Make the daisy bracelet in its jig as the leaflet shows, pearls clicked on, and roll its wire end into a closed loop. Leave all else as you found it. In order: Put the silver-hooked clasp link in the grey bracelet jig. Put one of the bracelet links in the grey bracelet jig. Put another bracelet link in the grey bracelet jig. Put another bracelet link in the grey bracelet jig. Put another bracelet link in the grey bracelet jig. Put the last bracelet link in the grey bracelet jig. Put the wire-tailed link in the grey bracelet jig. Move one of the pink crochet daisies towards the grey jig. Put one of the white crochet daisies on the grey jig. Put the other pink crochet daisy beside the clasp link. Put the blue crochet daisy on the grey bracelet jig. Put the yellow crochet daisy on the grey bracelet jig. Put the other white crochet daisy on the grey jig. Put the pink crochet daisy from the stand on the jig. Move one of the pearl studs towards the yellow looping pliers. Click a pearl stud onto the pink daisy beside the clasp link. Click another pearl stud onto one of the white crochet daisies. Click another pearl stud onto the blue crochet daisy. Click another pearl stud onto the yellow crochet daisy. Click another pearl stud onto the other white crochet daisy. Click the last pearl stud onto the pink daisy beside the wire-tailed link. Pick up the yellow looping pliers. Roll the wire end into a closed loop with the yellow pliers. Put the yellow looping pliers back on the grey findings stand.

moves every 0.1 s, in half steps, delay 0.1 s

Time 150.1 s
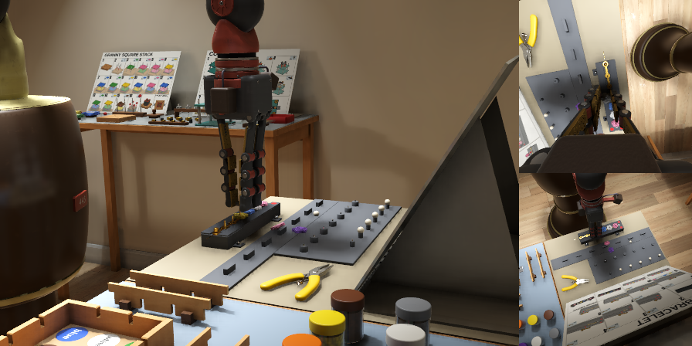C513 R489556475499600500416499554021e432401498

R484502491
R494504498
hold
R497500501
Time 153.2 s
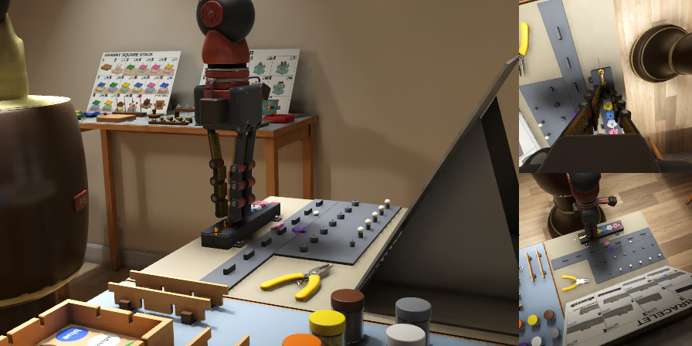C513 R485560473498600500417499556021e432403497

hold
hold
R497492501
R496488501
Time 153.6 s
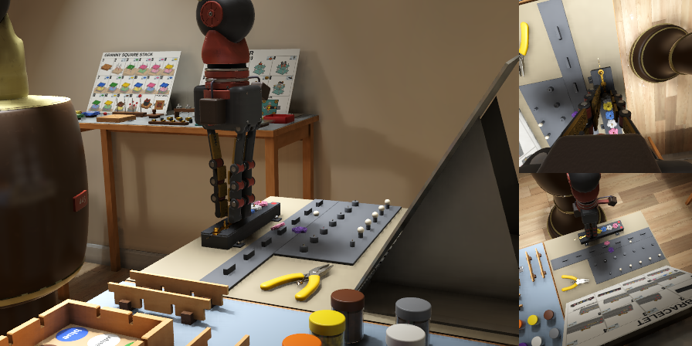C513 R485560473499600500417499556021e432403497

R494488494
R491492489
R493496489
R495496494
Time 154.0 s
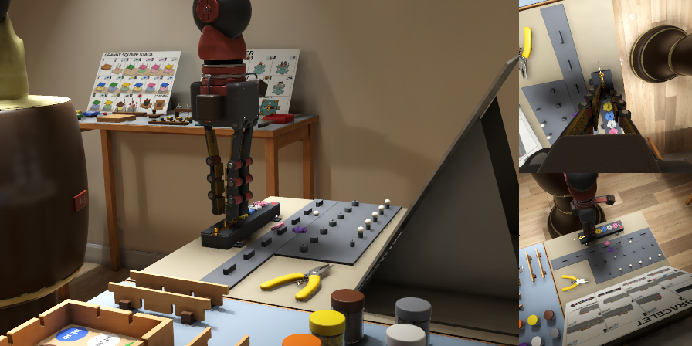C513 R483558471499600500417499556021e431401496

hold
hold
R497498501
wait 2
R497496501
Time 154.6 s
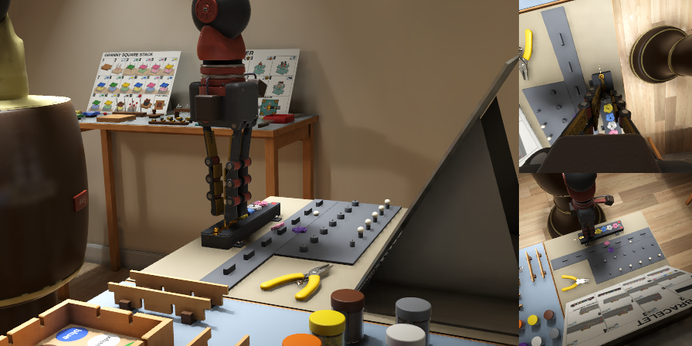C513 R483558470499600500417499556021e431402496

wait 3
R501498504
R503498509
R503498509
R503498509
